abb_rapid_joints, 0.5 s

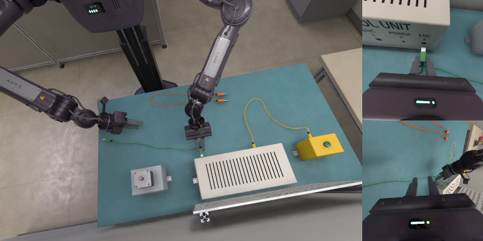R joints 91 35 -124 96 -16 19 -25, 481 3 165, 0 71 -71, 0 71 71, 27. L joints 70 47 -115 85 -13 -31 113, 606 254 53, 64 0 -77, 0 -100 0, 15. Torso joints 839. Base. Camera 789 204 873, -38 -2 -92, 16 98 -9
T_ROB_R: MoveAbsJ [90.6,35.5,-124.2,96.0,-16.3,18.9,-24.7], vmax, fine, tool0;
T_ROB_R: g_MoveTo 26.9;
T_ROB_L: MoveAbsJ [70.3,46.9,-114.7,84.9,-12.9,-31.2,113.4], vmax, fine, tool0;
T_ROB_L: g_MoveTo 14.8;
Set_torso [839.1];
Set_base [0.0,0.0,0.0];

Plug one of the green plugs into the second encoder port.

T_ROB_L: MoveAbsJ [70.2,45.9,-113.9,82.9,-13.2,-30.3,113.2], vmax, fine, tool0;
T_ROB_L: g_MoveTo 0.0;
